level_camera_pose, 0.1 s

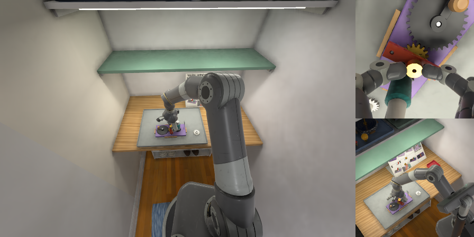R -49 724 547, 0 100 0, -50 0 87, 20, tips 0 -23 157, 30 105 172, 0 20 159, -30 104 173. Base. Camera 787, 0 75 66, 100 0 0
R488681387500600500450500587020t500500500i500500500m500500500r500500500 B500500500

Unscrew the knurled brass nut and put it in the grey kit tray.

R488681387500600500436500577019t500499500i500505497r500505496
